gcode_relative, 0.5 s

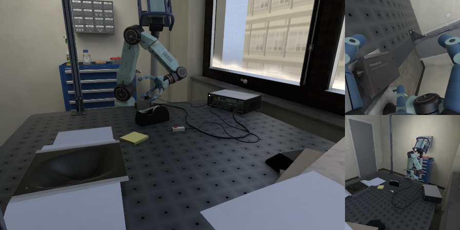R 272 80 94, 24 -91 -33, -80 -38 47, 138, tips 0 -73 146, 63 36 147, -75 38 144. Camera 1463 -157 338, -90 30 -30, 32 95 0

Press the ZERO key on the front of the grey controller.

G91 G1 X1.9 Y-0.2 Z13.4 A0.0 B0.0 C0.0 S131.1
M100 (middle) 2.7 0.2 -0.1
